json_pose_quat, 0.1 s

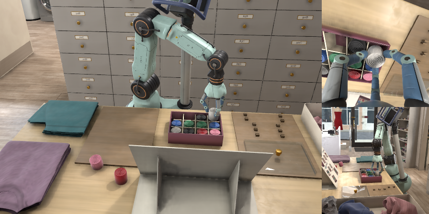R 177 354 92, -3 2 -100, 25 97 1, 41, tips 0 -29 147, 25 15 146, -24 14 146. Base. Camera 1353 251 822, -85 -10 -52, -12 99 -1
{"arm": {"position": [0.177, 0.354, 0.092], "rotation": [0.015, -0.126, -0.992, -0.009], "gripper": 0.041, "thumb": [0.000, -0.029, 0.147], "index": [0.025, 0.015, 0.146], "middle": [-0.024, 0.014, 0.146]}, "base": [0.000, 0.000, 0.000]}

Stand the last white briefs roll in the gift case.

{"arm": {"position": [0.177, 0.354, 0.081], "rotation": [0.014, -0.126, -0.992, -0.010], "gripper": 0.027, "thumb": [0.000, -0.020, 0.143], "index": [0.014, 0.007, 0.142], "middle": [-0.014, 0.008, 0.143]}}
